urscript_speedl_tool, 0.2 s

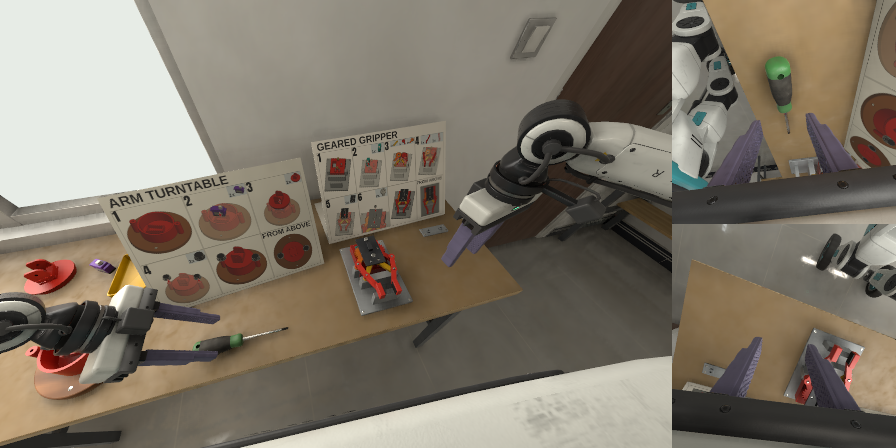R 262 390 264, 0 100 0, -89 0 -46, 60. L -254 489 128, 56 82 15, -26 1 96, 60. Base. Head -10 49. Camera 568, 0 75 66, 100 0 0

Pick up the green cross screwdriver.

speedl(in_tool([0.000, 0.000, 0.000, 0.00, 0.00, 0.00]), a=5) # right
rq_move(136) # right
speedl(in_tool([0.002, 0.001, 0.005, 0.00, -0.01, 0.02]), a=5) # left
rq_move(135) # left
set_base([0.000, 0.000, 0.00])
set_head([0.00, 0.00])
